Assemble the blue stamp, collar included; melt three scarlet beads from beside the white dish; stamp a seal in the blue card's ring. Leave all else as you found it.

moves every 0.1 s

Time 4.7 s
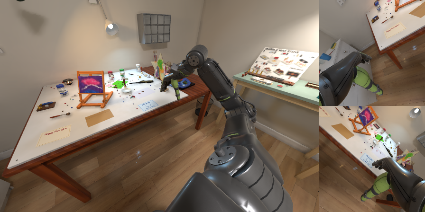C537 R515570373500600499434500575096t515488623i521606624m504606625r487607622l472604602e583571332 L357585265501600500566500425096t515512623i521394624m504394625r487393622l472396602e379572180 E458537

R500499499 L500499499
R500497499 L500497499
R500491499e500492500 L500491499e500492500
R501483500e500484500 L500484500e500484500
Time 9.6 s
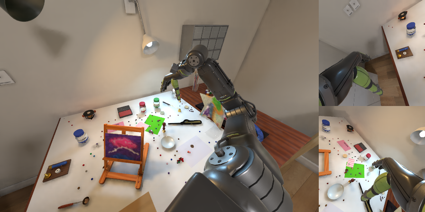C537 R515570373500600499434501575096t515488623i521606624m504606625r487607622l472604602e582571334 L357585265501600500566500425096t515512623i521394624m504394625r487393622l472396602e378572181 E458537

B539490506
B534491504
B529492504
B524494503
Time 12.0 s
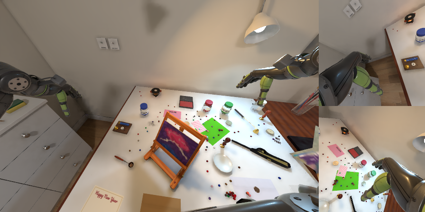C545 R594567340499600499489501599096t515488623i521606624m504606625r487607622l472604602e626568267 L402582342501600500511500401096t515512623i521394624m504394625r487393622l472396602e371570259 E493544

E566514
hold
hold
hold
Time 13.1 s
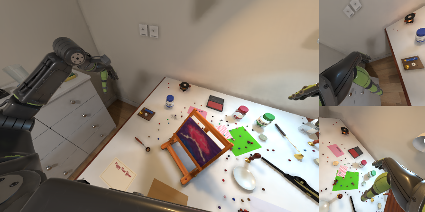C548 R621566308499600500519501598096t515488623i521606624m504606625r487607622l472604602e631567229 L439581366501600499481500402096t515512623i520394624m504406625r487400623l472397603e385569296 E510548

Li495500500m502556459r502562468l506556494
Lm502541454r502551450l507562465
Li498500500m502517466r501521456l504540454
Lr501505477l502511463
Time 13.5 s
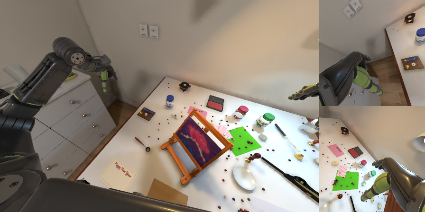C548 R621566308499600500519501598096t515488623i521606624m504606625r487607622l472604602e631567229 L439581366501600499481500402071t515512623i516396624m506456577r489459573l478463569e385569296 E510548

Ll501500487
Lt500498501i499502501r501500495l501499494
R495504507502497501500 L506506498500499500500t500488501i499511501
R490511519504492501500 L515517498500498500500i500512501l500499498
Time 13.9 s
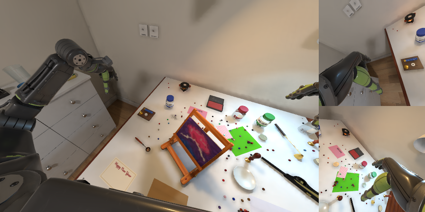C548 R620568310498600502515499599096t515488623i521606624m504606625r487607622l472604602e631568229 L441583366501600499482500402063t515507624i515402626m506457575r490459567l479461560e385569297 E510548

R485518531507487502500 L524528498500498500500t500487501i500512500r500500499
R480523541510483503500 L531535497500497500500i500511500
R477527546511481503500 L535539496501496500500t500495498i500513500
R476527547511480503500 L536541496501496500500t500491499i500513500
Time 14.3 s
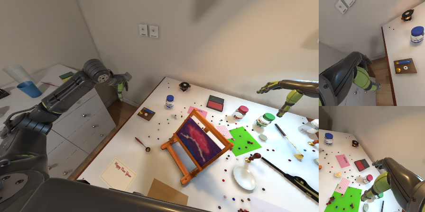C548 R611579329492599514490485598096t515488623i521606624m504606625r487607622l472604602e627578238 L454599365501600500487500401044t515495624i515417625m506457575r490460566l479461560e391577299 E510548

R477527547511480504500 L536541496500496500500t500489500i500512500
R477527547512480504500 L537541496500495500500t500488500i500512500
R477527548512480503500 L536541496501495500500t500489500i500511500
R477528548512481503500 L535540496501496500500t500491500i500505500
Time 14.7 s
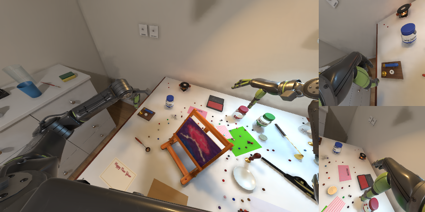C548 R601591351481595526463469587096t515488623i521606624m504606625r487607622l472604602e618589252 L470618363501600500494500400023t515482624i515431625m506457575r490460566l479461560e402588302 E510548

R477527547511481503500 L530537496500497501500t500491500i500504500
R478526545511481503500 L525533497500497500500t500501500i500503500
R481522541510484503500 L515529498t501488497i502517496m500500498r500500498l500500499
R484519534509487502500 L506524498t500496500i500501500m500499500r499500500l500499500e504507497
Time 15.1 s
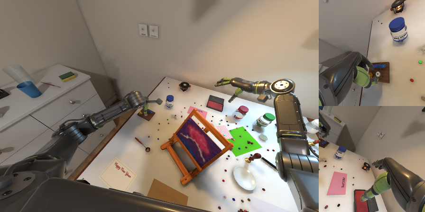C548 R592602370469589533444455569096t515488623i521606624m504606625r487607622l472604602e606592268 L479632362500600499498499400010t516474623i516441624m506457574r490460566l479461559e411597302 E510548

R488514526507489502500 L500515498l500499500
R491510518505492501500 Lt499500501i499496501m500500501r500500501l500500501
R494505510503496500500 Li499497500
hold
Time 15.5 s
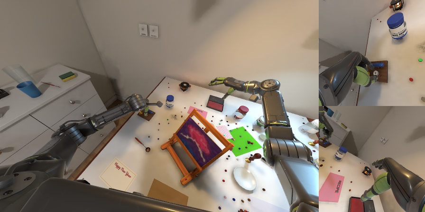C548 R588607377464587534438450560096t515488623i521606624m504606625r487607622l472604602e600588278 L479635361500600500498500400011t515472624i515436625m506456575r490460566l478461560e411597302 E510548

hold
L500499499
R500499499
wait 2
L499498499
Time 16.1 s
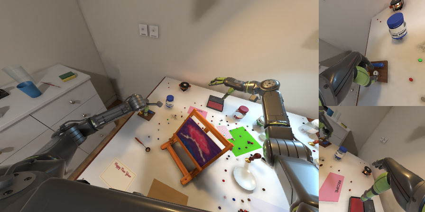C548 R588607377464587535438450560096t515488623i521606624m504606625r487607622l472604602e600588279 L479635362500600500498500400012t515472624i515435625m506457575r490460566l478461560e411597302 E510548

hold
hold
hold
L499500499500499501500
L498504500501497501500
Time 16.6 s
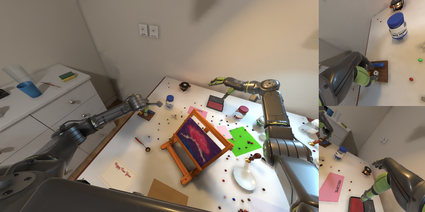C548 R588607377464587535438450560096t515488623i521606624m504606625r487607622l472604602e600588279 L479635361500600500498500400012t515472624i515435625m506457575r490460566l478461560e411597302 E510548

L497506500501496500500
L497506500500497500500
L498505500500498500500
L499505499
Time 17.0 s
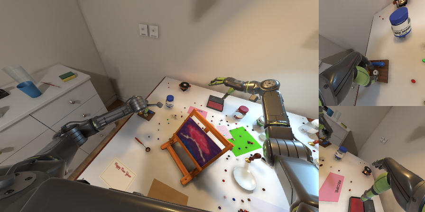C548 R588607377464587535438450560096t515488623i521606624m504606625r487607622l472604602e600588279 L478637362500600500502500400012t515472624i515435625m506457575r490460566l478461560e412599301 E510548

L499505499
L499504500
L500503499
L500501499
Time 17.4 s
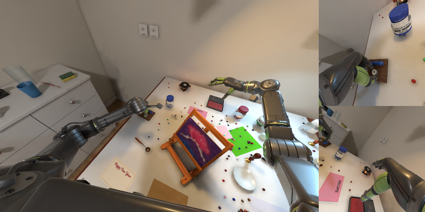C548 R588607377464587535438450560096t515488623i521606624m504606625r487607622l472604602e600588279 L478640362500600500503500400012t515472624i515435625m506457575r490460566l478461560e412599300 E510548

hold
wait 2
L499500499
L499501499
hold
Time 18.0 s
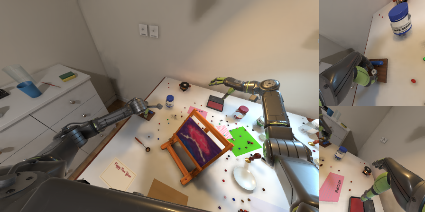C548 R588607377464587535438450560096t515488623i521606624m504606625r487607622l472604602e600588279 L478640362500600500503500400012t515472624i515435625m506457575r490460566l478461560e412600300 E510548

hold
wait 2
L500501499
hold
L500501499
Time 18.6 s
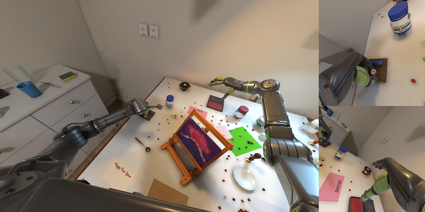C548 R588607377464587535438450560096t515488623i521606624m504606625r487607622l472604602e600588279 L478641362500600500503500400011t515472624i515435625m506457575r490460566l478461560e412600300 E510548

Lt500501500
L499501499499500500500
hold
Lt501501501
Lt501497500i501502500m500500499r500500499l501500499
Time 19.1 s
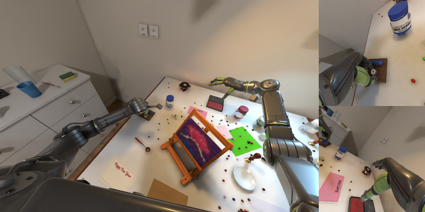C548 R588607377464587535438450560096t515488623i521606624m504606625r487607622l472604602e600588279 L478641362500600499503499400011t515472624i515435625m506457575r490460566l478461560e412600300 E510548

L499500499t501492499i501507499m500500497r500500497l501500497
L499500500t501489497i501510497
L500499500i501508498m500500497r500500497l501500497
Lm500500497r500500497l501500497
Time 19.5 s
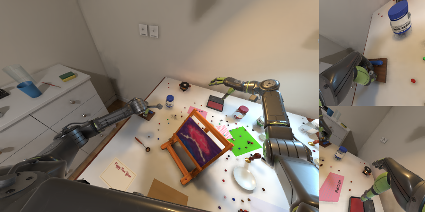C548 R588607377464587535438450560096t515488623i521606624m504606625r487607622l472604602e600588279 L478641362500600499503499400000t516463622i516443623m506457571r490460563l479461557e412600300 E510548

Lt500496500i500503500m500500497r500500497
L499498500t500499500i500501500m500500497r500500497l500500498
L499499499t499504503i499497503m500500505r500500505l499500504
Lt499502502i499498502
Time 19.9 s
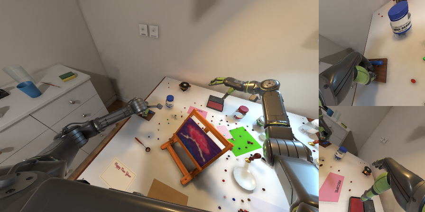C548 R588607377464587535438450560096t515488623i521606624m504606625r487607622l472604602e600588279 L478641362500600499503499400000t515463623i516443625m506457571r490460563l479461557e412600300 E510548

Lt500501502i500499502
Lt500496501i500503501
Lt500495500i500504500
Lt500494500i501505500
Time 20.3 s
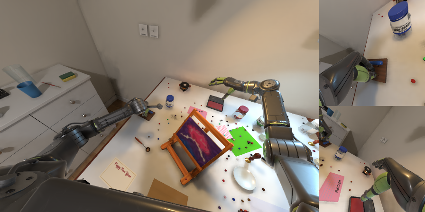C548 R588607377464587535438450560096t515488623i521606624m504606625r487607622l472604602e600588279 L478641362500600500503500400000t515460625i516446626m506457574r490460566l478461559e412600300 E510548

L500500499t500496499i501505499
Lt501492497i502509497m500500498r500500498l501500499
Lt501489496i502513496m500500497r500500497l501500497
hold
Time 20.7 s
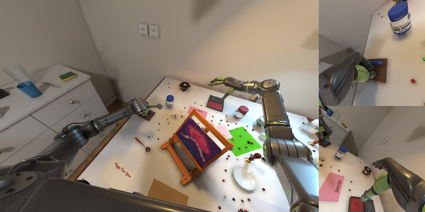C548 R588607377464587535438450560096t515488623i521606624m504606625r487607622l472604602e600588279 L478641362500600499503499400000t515458624i517448626m506456573r490460565l479461558e412600300 E510548

Lm500500497r500500497
Lm500500497r500500497l501499498
L499499499m500500497l501499498
L499494499m500500497r500500497l500500498
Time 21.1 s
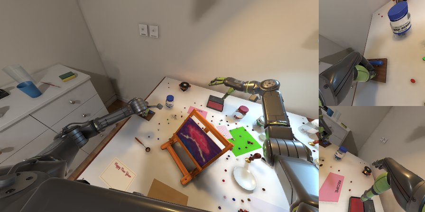C548 R588607377464587535438450560096t515488623i521606624m504606625r487607622l472604602e600588279 L478641362500600499503499400000t515458624i517449626m506456569r491460561l479460555e412600300 E510548

L500488499m500500497r500500497l500500498
L502482500m500500497l500500498
L504478500t501489496m500500497r500499497l500499498
L506476499m500500497l500499498
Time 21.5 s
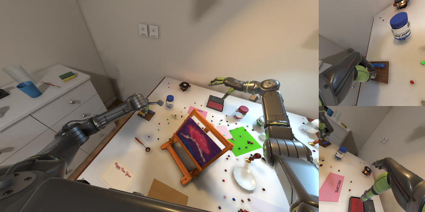C548 R588607377464587535438450560096t515488623i521606624m504606625r487607622l472604602e600588279 L480633362500600499503499400000t515458624i517449626m506456565r491460558l479460552e413598302 E510548

L507477499m500499498r499499498
L505484499m500499498r499499499l500499499
Lm500499499r499499499
Lr500498499
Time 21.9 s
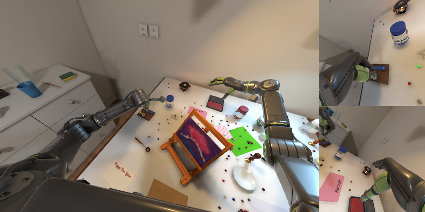C548 R588607377464587535438450560096t515488623i521606624m504606625r487607622l472604602e600588279 L481628362500600499503499400000t514458624i517449626m506455563r490458556l478458551e415597304 E510548

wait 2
Lt501494499i500502500m500501503
Lt500512503i500483503m499503518r500500501
Lt499535503i500462503m498482551r500500503l500501501
Lt500546500i505452499m499448558r500503505l501502505
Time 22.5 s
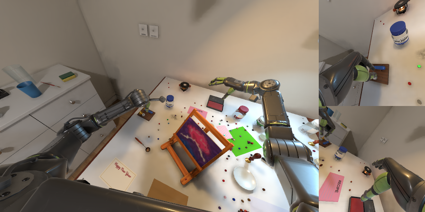C548 R588607377464587535438450560096t515488623i521606624m504606625r487607622l472604602e600588279 L481628362500600499503499400009t514469627i517433629m506459584r490457557l478459551e415597304 E510548

Lt502536498i506463496m501441543r500502505l501502507
Lt501525495i506481496m502459514r500502507l500501504
Lt500514497i503491498m501480500
Lm500490499r500499503l500500502
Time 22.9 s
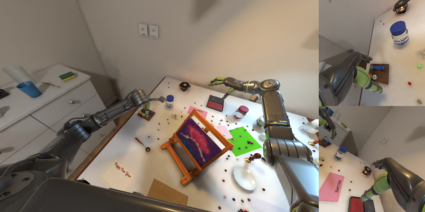C548 R588607377464587535438450560096t515488623i521606624m504606625r487607622l472604602e600588279 L481628362500600499503499400095t515509624i523398625m506401626r490460564l478461557e415597304 E510548

Lr500500502
Lt500497501i501503501m500504500r500500501l501500503
L497499500500507500500t500485501i501516501m500511499
L495500500500516500500t500484501m500511500
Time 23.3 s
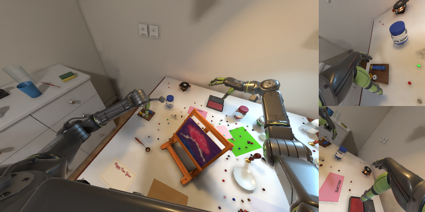C548 R588607377464587535438450560096t515488623i521606624m504606625r487607622l472604602e599588279 L481628362499600499499499400093t515508624i524400626m506400625r490460566l479461560e413596304 E510548

L492501499500523500500i500511500m500512500
L491501498500528500500t500490500i500511500m500513501
L490501498500530499500t500486500i500512500m500512500
L490502499500530499500t500485500i500511500m500512500e476484493
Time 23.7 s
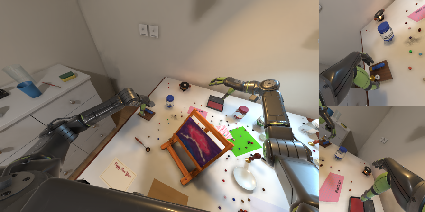C548 R588607377464587535438450560096t515488623i521606624m504606625r487607622l472604602e600588279 L478629362499600500460499408060t515491625i524418626m506415626r490460566l479461560e403592301 E510548

L491503499500528499500t500489500i500512500m500512500
L493504499500525499500t500491500i500512500m500512500
L495509499500518500500t500491500i500506500m500511500
L496514499500510500500t500496500i500506500m500506500
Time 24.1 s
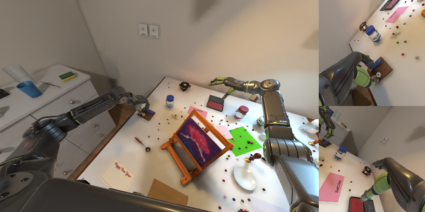C548 R588606377464587535438450560096t515488623i521606624m504606625r487607622l472604602e600588279 L475631362500600500432500426035t515479625i524430626m506428626r490460566l479461560e397587299 E510548

L499512498500505500500t500497500m500504500
Lm500502499
Lt501494499i499504499m500504499r500500498l500500498
Lt500498500i499500500m500501500r499500500l500501500
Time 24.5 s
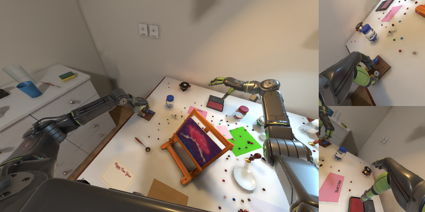C548 R588606377464587535438450560096t515488623i521606624m504606625r487607622l472604602e600588279 L474635362500600500427500431025t515474624i524434626m506434625r490460566l479461560e397588299 E510548

L499499499t500499500i500499500m500499500
L499503500r500500501l500500501
L499507500m500499500
L499508499
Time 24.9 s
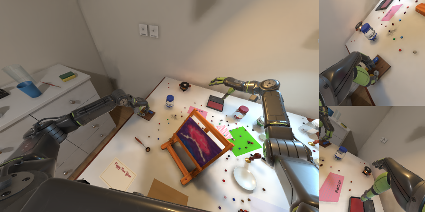C548 R588606377464587535438450560096t515488623i521606624m504606625r487607622l472604602e600588279 L474637362500600500428500431025t515473624i524434626m506433625r490460566l479461560e398588298 E510548

L499507500
L499506500
L500505499
hold
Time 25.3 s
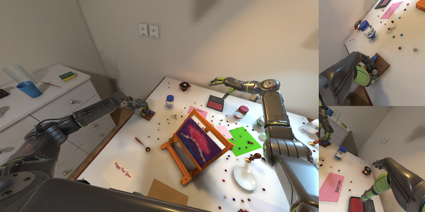C548 R588606377464587535438450560096t515488623i521606624m504606625r487607622l472604602e600588279 L474640362500600500428500431025t515473624i524434626m506434625r490460566l479461560e398589298 E510548

L500500499
hold
hold
L499499499502499498500t500495500i500506500m500505500
L499500498504499496500
